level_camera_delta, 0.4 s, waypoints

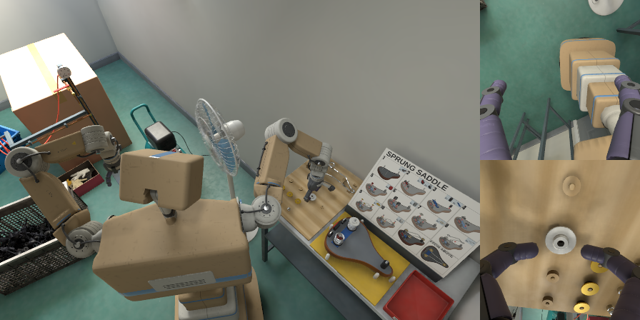R 263 1168 727, 0 100 0, -67 0 -74, 45, tips 0 -32 130, 0 31 131. L -528 939 682, 0 100 0, 99 0 13, 126, tips 0 75 146, 0 -74 147. Base. Camera 1203, -5 77 63, 100 7 0

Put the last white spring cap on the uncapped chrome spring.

R499519500500500500499t500500500i500500500 L500500500 B500500500
